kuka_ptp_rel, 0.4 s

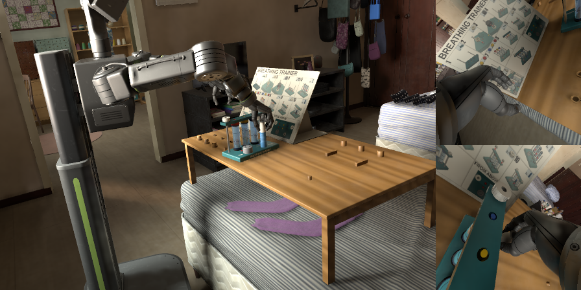R joints 103 32 -119 101 59 -58 82, 577 -112 314, -3 -4 -100, 100 1 -4, 16, tips 14 26 104, 20 55 105, 5 54 105, -8 36 47, -18 35 43. L joints 99 69 -106 109 75 -47 27, 538 281 352, 0 0 -100, -94 34 0, 43, tips 12 -12 104, 20 -67 105, 5 -67 105, -8 -34 55, -18 -33 50. Torso joints 674. Base. Camera 107 -1346 698, 22 92 -31, 96 -26 -10

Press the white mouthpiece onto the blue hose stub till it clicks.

R: PTP_REL {A1 -0.03, A2 -0.01, A3 0.02, A4 -0.05, A5 0.01, A6 0.00, A7 -0.04}
R: GRIP(21.5)
R: SET_thumb({thumb_x 1.0, thumb_y -18.1, thumb_z 4.1})
R: SET_index({index_x 2.0, index_y 11.3, index_z 2.2})
R: SET_middle({middle_x 0.8, middle_y 13.0, middle_z 4.2})
L: GRIP(42.7)
